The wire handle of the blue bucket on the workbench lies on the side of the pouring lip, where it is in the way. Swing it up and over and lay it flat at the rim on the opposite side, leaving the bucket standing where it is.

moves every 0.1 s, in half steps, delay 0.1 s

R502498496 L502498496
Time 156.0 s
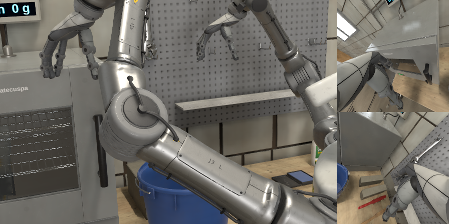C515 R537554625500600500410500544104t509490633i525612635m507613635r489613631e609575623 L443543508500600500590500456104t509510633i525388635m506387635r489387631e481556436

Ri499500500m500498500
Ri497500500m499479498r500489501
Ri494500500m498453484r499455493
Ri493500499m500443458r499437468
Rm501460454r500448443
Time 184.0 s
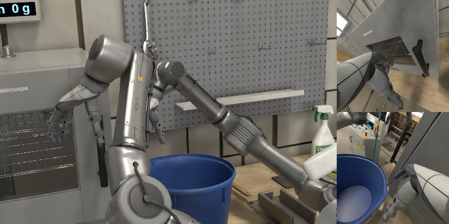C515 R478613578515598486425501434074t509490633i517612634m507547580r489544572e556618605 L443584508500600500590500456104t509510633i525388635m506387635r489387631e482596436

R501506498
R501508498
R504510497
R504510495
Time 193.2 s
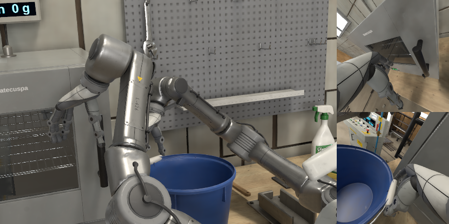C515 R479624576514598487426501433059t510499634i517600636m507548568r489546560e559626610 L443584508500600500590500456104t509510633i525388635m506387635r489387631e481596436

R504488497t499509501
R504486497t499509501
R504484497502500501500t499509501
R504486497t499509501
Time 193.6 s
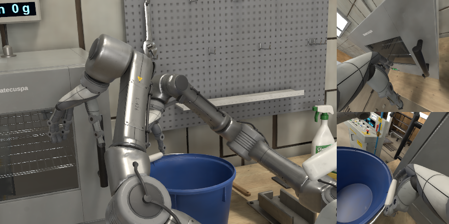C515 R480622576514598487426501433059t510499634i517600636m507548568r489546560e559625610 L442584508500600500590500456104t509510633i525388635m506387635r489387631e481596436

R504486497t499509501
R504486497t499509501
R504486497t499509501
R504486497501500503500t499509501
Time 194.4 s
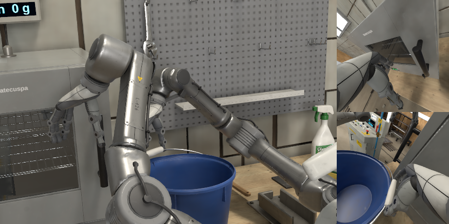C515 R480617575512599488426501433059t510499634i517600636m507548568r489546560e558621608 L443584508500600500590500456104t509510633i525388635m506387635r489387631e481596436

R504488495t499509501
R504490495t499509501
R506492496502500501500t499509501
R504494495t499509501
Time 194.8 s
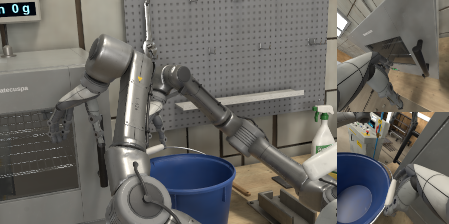C515 R481615575512599488426501433059t510498634i517600636m507548568r489546560e558620608 L443584508500600500590500456104t509510633i525388635m506387635r489387631e481596436

Rt499509501
Rt499509501
Rt499509501
Rt499509501
R504494497t499509501
R504492497t499509501
R504490495t499509501
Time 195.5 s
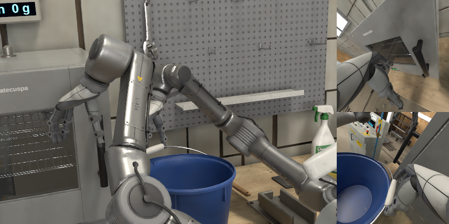C515 R481615574512599489426501433059t510498634i517600636m507548568r489546560e558620608 L442584508500600500590500456104t509510633i525388635m506387635r489387631e481596436

R504490495t499509501
R504488495t499509501
R504488495t499509501
R507488494501500503500t499509501
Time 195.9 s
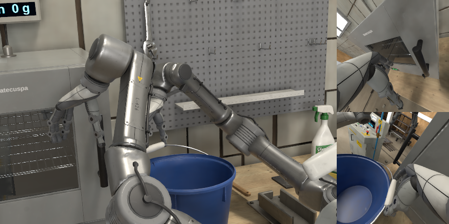C515 R481613574512599489426502433059t510498634i517600636m507548568r489546560e558618607 L443584508500600500590500456104t509510633i525388635m506387635r489387631e481596436

R507488494t499509501
R507488494t499509501
R507488494t499509501
R507488494t499509501
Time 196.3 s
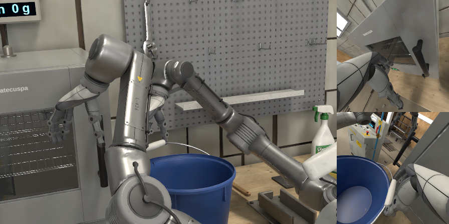C515 R482611573511599489426501433059t510498634i517600636m507548568r489546560e559618607 L443584508500600500590500456104t509510633i525388635m506387635r489387631e481596436

R507488494502498501500t499509501
R508488493t499509501
R508488493t499509501
R507488494t499509501
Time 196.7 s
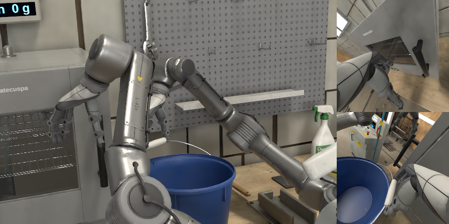C515 R483609572511599490426501432059t510499634i516600636m507548568r489546560e559616606 L443584508500600500590500456104t509510633i525388635m506387635r489387631e481596436

R507488494499500502500t499509501
R507488494t499509501
R508488493502500501500t499509501
R508488493t499509501
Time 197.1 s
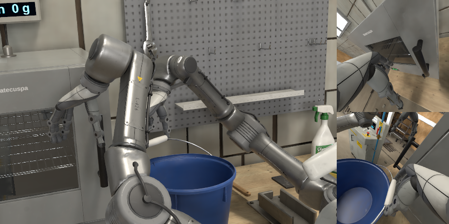C515 R484607571510599490426501433059t510499634i517600636m507548568r489546560e559615606 L443584508500600500590500456104t509510633i525388635m506387635r489387631e481596436

R508488493t499509501
R508488493t499509501e502490496
R508488493t499509501
R508488493501500503500t499509501
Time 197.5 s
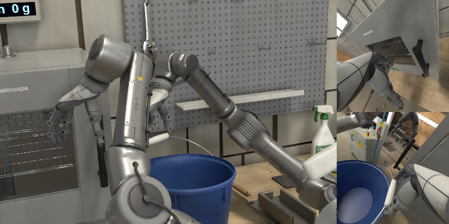C515 R485605570510599491426501433059t510499634i517600636m507548568r489546560e560613606 L442584508500600500590500456104t509510633i525388635m506387635r489387631e481596436

R508488493t499509500
R508488493t499509500
R508488493t499508501
R508490493t499509501
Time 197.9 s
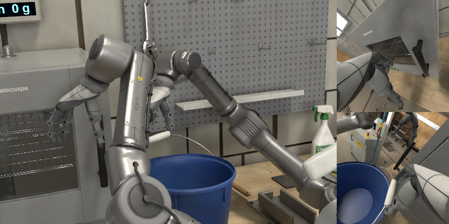C515 R486603569509599491426501433059t510499634i517600636m507548568r489546560e560612606 L443584508500600500590500456104t509510633i525388635m506387635r489387631e481596436

R509490491502500501500t499509501
R509490491t499509501
R509490491t499509501
R509490491t499509501
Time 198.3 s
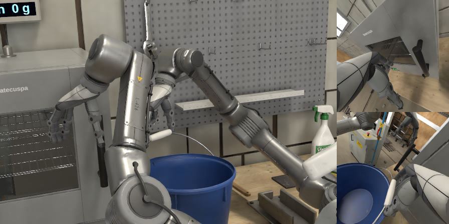C515 R487601568509599492426501433059t510499634i517600636m507548568r489546560e561611605 L443584508500600500590500456104t509510633i525388635m506387635r489387631e481596436

R509490491t499509501
R511492492t499509501
R511492492501500503500t499509501
R511492492t499509501
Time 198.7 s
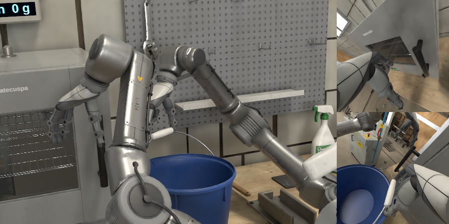C515 R489599567508599492426501433059t510499634i517600636m507548568r489546560e561610605 L442584508500600500590500456104t509510633i525388635m506387635r489387631e481596436

R509492491t499509501
R509492491t499509501
R509492491t499509501
R511492492502498501500t499509501
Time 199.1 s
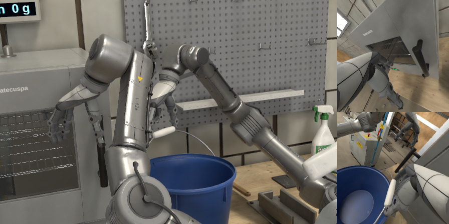C515 R490598565507599493426501433059t510499634i517600636m507548568r489546560e562609605 L443584508500600500590500456104t509510633i525388635m506387635r489387631e481596436

R511492490t499509501
R511492490t499509501
R511492490t499509501
R511492492t499509501
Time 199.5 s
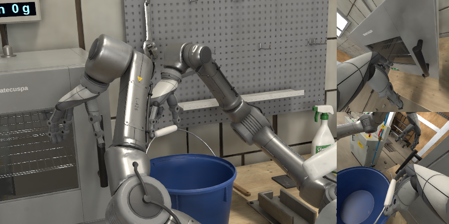C515 R492597564507600494426501432059t510499634i516600636m507548568r489546560e562609605 L442584508500600500590500456104t509510633i525388635m506387635r489387631e481596436

R511492492502500501500t499508501
R511492490t499508500
R511494490t499508500
R511494490499500502500t499509501
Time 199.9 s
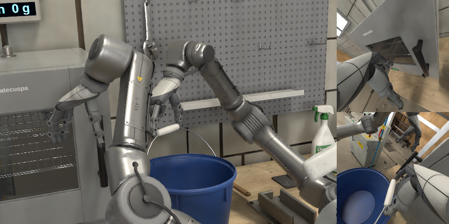C515 R493595562507600494426501432059t510499634i517600636m507548568r489546560e563608605 L442584508500600500590500456104t509510633i525388635m506387635r489387631e481596436

R511494492t499509501
R511494492t499509501
R511494490502500501500t498509501
R510494489t498509501
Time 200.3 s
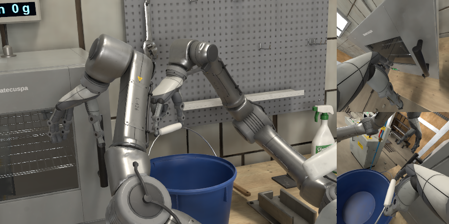C515 R495594561506600494426501433059t510499634i517600636m507548568r489546560e563607605 L442584508500600500590500456104t509510633i525388635m506387635r489387631e481596436

R510494489t498509501
R511494490t498509501
R511494490t499509501
R510494489t498509501
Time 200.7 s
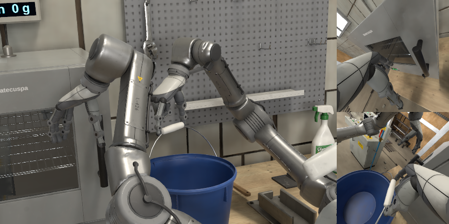C515 R497593559506600495426501433059t510499634i517599636m507548568r489546560e564607605 L443584508500600500590500456104t509510633i525388635m506387635r489387631e481596436

R510494489502500501500t498509501
R511494490t498509501
R511494490t499510501
R511496490499500502500t498509500
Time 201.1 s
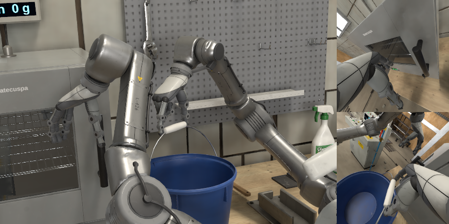C515 R498593558505600496426501433059t510498634i517599636m507548568r489546560e564606605 L443584508500600500590500456104t509510633i525388635m506387635r489387631e481596436

R511496490t498509500
R511496490t498509501
R510496489502498501500t498509501
R510496489t498509501
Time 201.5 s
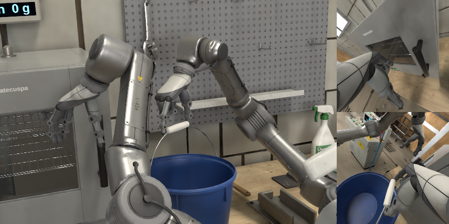C515 R500592556504600496426501433052t511503635i517594636m507548568r489546560e565606606 L443584508500600500590500456104t509510633i525388635m506387635r489387631e481596436

R510496489502500501500t500505500i500497500
R511496490t500504499i500497499
R511496492t499503499
Rt500505499i500494499
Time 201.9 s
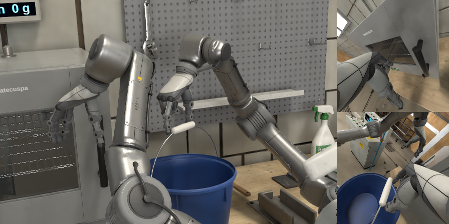C515 R502591554504600497426501433042t512510635i517589636m507548568r489546560e566605606 L443584508500600500590500456104t509510633i525388635m506387635r489387631e481596436

Rt500498500i499499500m500499512r500497512
Rt500500499i499497500
Rt500502500i499495500
hold
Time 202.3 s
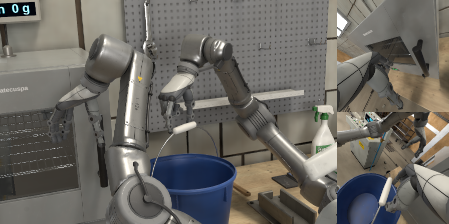C515 R502591554504600497426501433039t512511634i516585636m507547579r489543571e566605606 L442584508500600500590500456104t509510633i525388635m506387635r489387631e481596436

Rt501504500i500494500
Ri500494500
Rt500503500i500494500
Rt500503500i500494500
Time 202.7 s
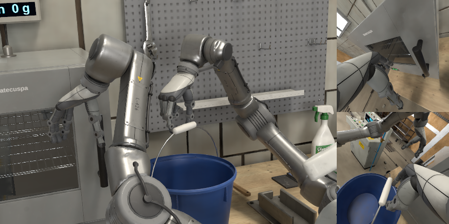C515 R502591554504600497426501433032t513515634i516578636m507547580r489543572e566605606 L443584508500600500590500456104t509510633i525388635m506387635r489387631e481596436

Rt501504500i500494500
Rt501505500i500494500
Rt501505500i500494500
Rt501505500i501494500
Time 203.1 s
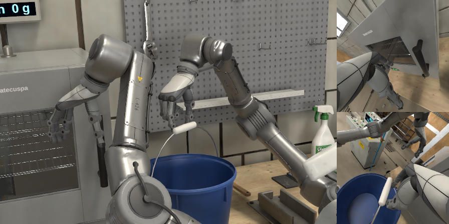C515 R502591554504600497426501433024t513519634i516571636m507547580r489543572e566605606 L443584508500600500590500456104t509510633i525388635m506387635r489387631e481596436

Rt501505500i501494500
Rt501505500i501494499
Rt501504500i500494499
Rt501505500i500495500
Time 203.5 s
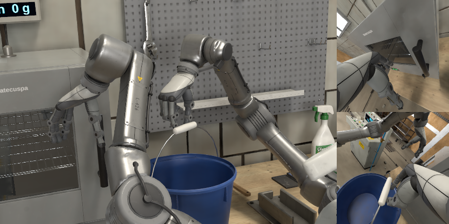C515 R502591554504600497426501433013t514526634i518563635m507547580r489543572e566605606 L443584508500600500590500456104t509510633i525388635m506387635r489387631e481596436

Rt501505500
Rt501505500i501496500
Rt501505500i501495500
Rt501505500
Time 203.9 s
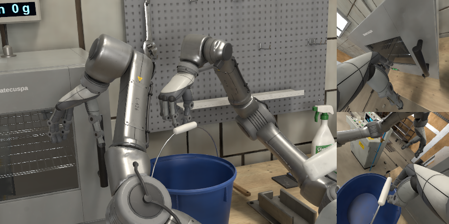C515 R502591554504600497426501433006t515531634i518559636m507547580r489543572e566605606 L443584508500600500590500456104t509510633i525388635m506387635r489387631e481596436

Rt501504500
Ri498509500
R504498500t500498500i498517501
Rt499494500i498516500
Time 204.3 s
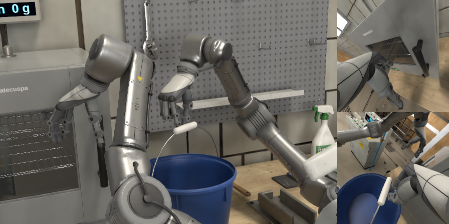C515 R502591554504600497426501433000t516536634i518556636m507547580r489543572e566605606 L443584508500600500590500456104t509510633i525388635m506387635r489387631e481596436

R506498501t498491500i499512499
Rt498489500i499510499
Rt498489500i500511500
Rt498489500i500511500
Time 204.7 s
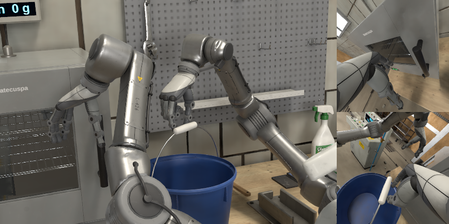C515 R503591554504600497426501433018t515527634i516575635m507547580r489543572e566605606 L443584508500600500590500456104t509510633i525388635m506387635r489387631e481596436

Rt498489500i500511500
Rt498489500i500511500
Rt498489500i500511500
Rt498489500i500510500
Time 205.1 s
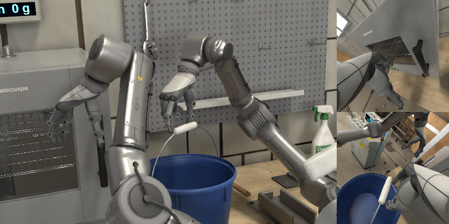C515 R503591554504600497426501433042t512511634i516591635m507547580r489543572e566605606 L443584508500600500590500456104t509510633i525388635m506387635r489387631e481596436

Rt498489500i500510500
Rt498490499i500510500
Rt498490499i500510499
Rt498491499i500509499
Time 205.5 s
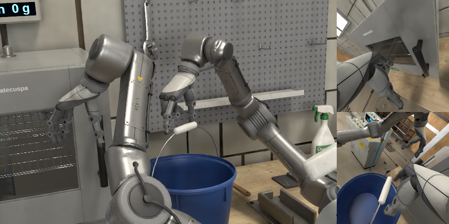C515 R503591554504600497426501433061t510499634i516604635m507547580r489543572e566605606 L443584508500600500590500456104t509510633i525388635m506387635r489387631e481596436

hold
hold
hold
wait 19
R504494497
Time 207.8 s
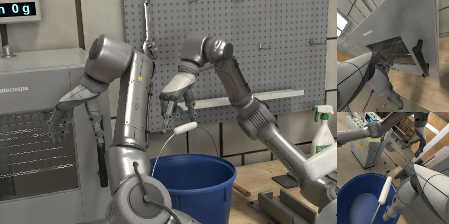C515 R503591554504600497426501433074t509490633i516613634m507547580r489543572e566605606 L443584508500600500590500456104t509510633i525388635m506387635r489387631e481596436

R504490495
R505486494
R508486493
R511492490500498500500
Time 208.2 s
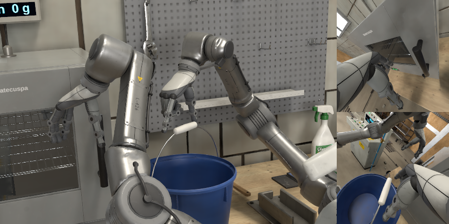C515 R503589553504600497426501433074t509490633i516613634m507547580r489543572e566604605 L443584508500600500590500456104t509510633i525388635m506387635r489387631e481596436

R513496486
R513498486498498499500
R512498488
R511500492
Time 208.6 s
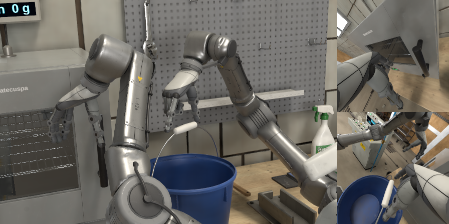C515 R505589551505600496427501432074t509490633i516613634m507547580r489543572e566604605 L443584508500600500590500456104t509510633i525388635m506387635r489387631e481596436

R510500493
R508498493
hold
hold
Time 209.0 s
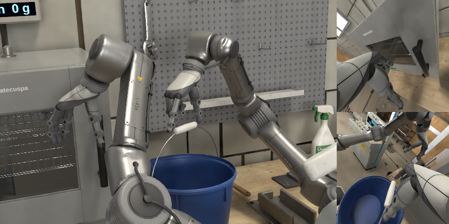C515 R507589550505600496427501432074t509490633i516613634m507547580r489543572e567604605 L443584508500600500590500456104t509510633i525388635m506387635r489387631e481596436

hold
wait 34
R504500497t500504501i500494502
R503500495t501507501i500491502
Ri500493501
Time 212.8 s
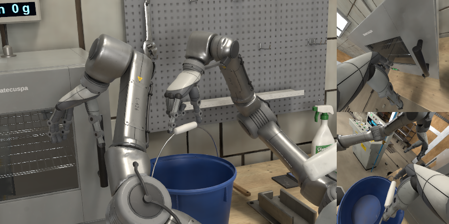C515 R507589550505600496427501432070t509492634i516609635m507547580r489543572e567604605 L443584508500600500590500456104t509510633i525388635m506387635r489387631e481596436

Rt501504500i500496500
Rt500503499i500498499
Rt500503500i500497500
Rt500499500i500496500
Rt500499500i500495500
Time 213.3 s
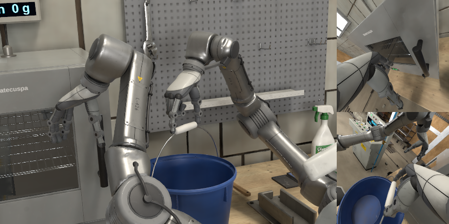C515 R506589550505600496427501432061t510497634i516601636m507547580r489543572e567604605 L443584508500600500590500456104t509510633i525388635m506387635r489387631e481596436

Rt500504500i500498500r500500499
Rt500510501i500494501m500500497r500500497
Rt500510501
Rt500509501i500492501m500500496r500500497
Rt500508501m500500497r500500497
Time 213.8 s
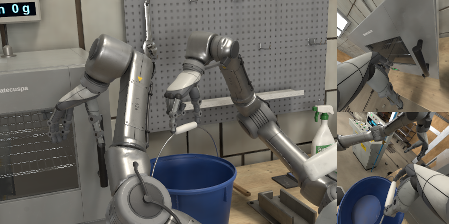C515 R507589550505600496427501432058t510500634i516600636m507547577r489543569e567604605 L443583508500600500590500456104t509510633i525388635m506387635r489387631e481596436

R504500495t500508501m500500497r500500497
R507500494t500508501m500500497r500500497
R511500492t500508501m500500497r500501497
R511500490t500508501m500500497
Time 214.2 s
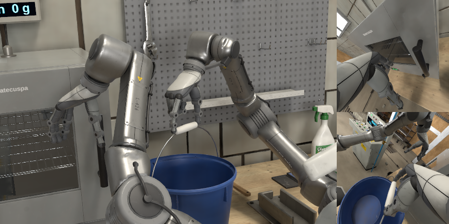C515 R507589549505600496427501432058t510500634i516600636m507547573r489543565e567604605 L443584508500600500590500456104t509510633i525388635m506387635r489387631e481596436

R514500489t500508500m500500497r500501498
R518500486501500503500t500508500m500501498r500501498
R521502483t500508500r500501499
R522504481501500503500t500507501i501492501r500501499
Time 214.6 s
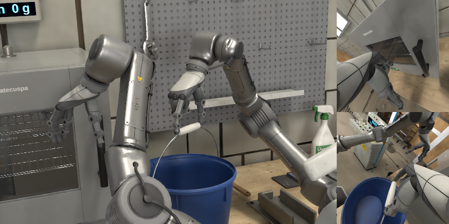C515 R510589547504600497427500432058t510500634i516600636m507548570r489545562e568603606 L442584508500600500590500456104t509510633i525388635m506387635r489387631e481596436

R524506478503500504500t499507501
R527508475t499507501
R531510472504498502500t499507501
R531514470501498503500t499507500
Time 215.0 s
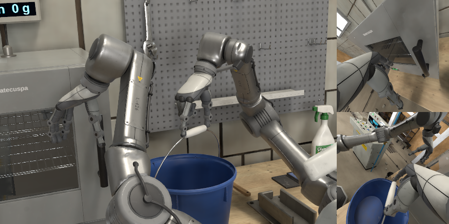C515 R514590542502600499427500432058t510500634i517600636m507548570r489546562e570603607 L443583508500600500590500456104t509510633i525388635m506387635r489387631e481596436

R531518470503500504500t499507500
R531522470t499507500
R531524472503500504500t499507501
R527524475t499507501
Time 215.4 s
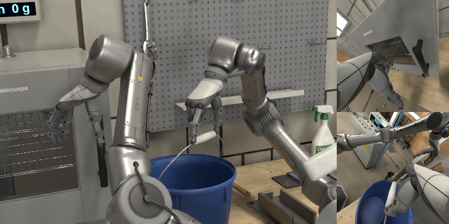C515 R521594536500600501427500432057t510500634i517599636m507548570r489546562e572603608 L443583508500600500590500456104t509510633i525388635m506387635r489387631e481596436

R524524478501500503500t499507501
R523524480502500501500t499507500
R519522482504500502500t499507500
R516518485t499506500
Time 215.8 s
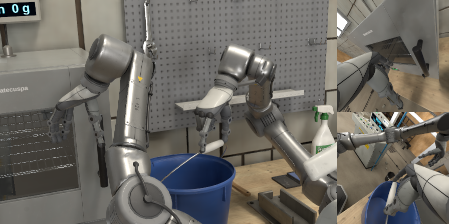C515 R525599533498600502427500432055t511502634i517598636m507548570r489546562e573604609 L443584508500600500590500456104t509510633i525388635m506387635r489387631e481596436

R514516489501500503500t499505500i499494500
R513516491t499505501
R511512492t499505501
R508508493t499506500i500495500e507500503
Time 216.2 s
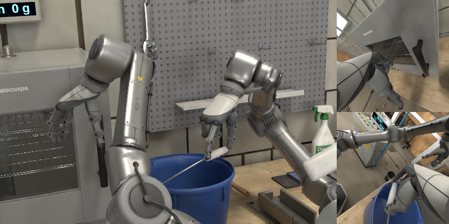C515 R528602530496600504427500432052t511504634i517595636m507548570r489546562e574605610 L443584508500600500590500456104t509510633i525388635m506387635r489387631e481596436

R507508494502500501500t500505500e507500503
R507506494t500504499i500498499
Rt500497499i500503499m500499510r500498510
R504500497t500499499i500500499
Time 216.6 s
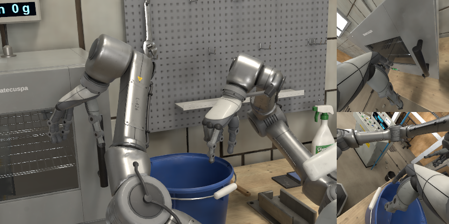C515 R529604529496600505427500432042t512511635i517590636m507548570r489546562e576604611 L443584508500600500590500456104t509510633i525388635m506387635r489387631e481596436

Rt501502500i500496500
Rr500500502
Rt501504500i500495500
Ri500495500
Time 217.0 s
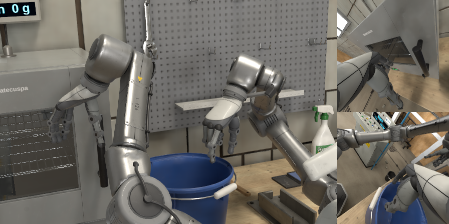C515 R529605529496600504427500432040t512511634i517587635m507547580r489544571e576605611 L443584508500600500590500456104t509510633i525388635m506387635r489387631e481596436

Rt500503500i499495500
Rt500503500i499495500
Ri500495500
Rt500503500i500495500
